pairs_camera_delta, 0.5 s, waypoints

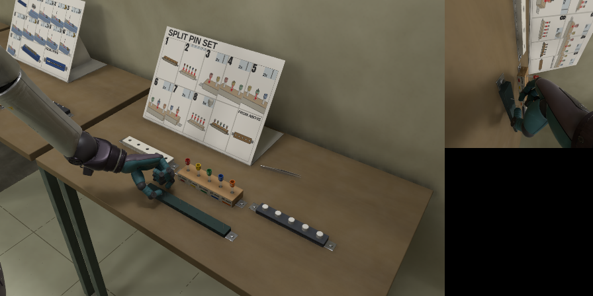R -139 112 1004, 62 78 3, 59 -49 64, 7, tips 17 31 106, 18 63 107, 6 44 74, -10 40 66, -21 39 59. Base. Camera 725, 0 -79 -61

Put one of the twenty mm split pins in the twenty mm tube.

position x=+1 y=+0 z=+0 grip=-7 thumb thumb_x=+0 thumb_y=+5 thumb_z=+0 index index_x=+0 index_y=-6 index_z=+0 middle middle_x=+0 middle_y=+0 middle_z=+0 little little_x=+0 little_y=+0 little_z=+0 | base forward=+0 left=+0 turn_left=+0.0
